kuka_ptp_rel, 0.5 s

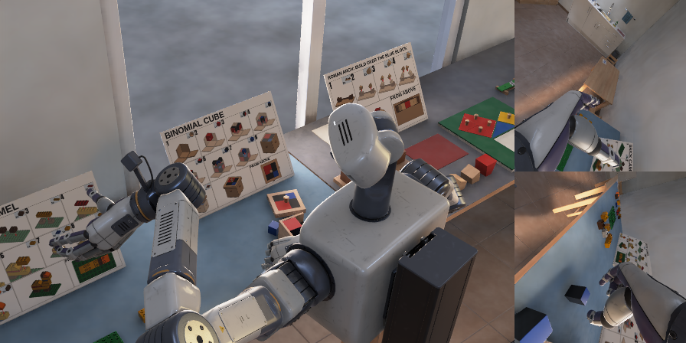R joints 12 51 -62 127 -5 -45 -3, 404 -126 821, 62 -19 -76, 29 96 0, 35, tips 15 12 124, 15 82 126, 6 44 74, -10 40 66, -21 39 60. L joints 27 120 9 137 -105 94 3, 403 438 1355, 93 16 -34, 28 -89 35, 96, tips 15 12 123, 21 -106 124, 4 -106 125, -13 -107 122, -28 -104 102. Torso joints 745. Base. Camera -484 860 2225, 54 -55 -63, -71 -71 1

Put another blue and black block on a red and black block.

R: PTP_REL {A1 -0.99, A2 -0.83, A3 -0.04, A4 -3.08, A5 -1.55, A6 2.86, A7 0.25}
R: GRIP(35.7)
L: PTP_REL {A1 -0.08, A2 0.06, A3 0.08, A4 0.00, A5 0.04, A6 -0.01, A7 0.04}
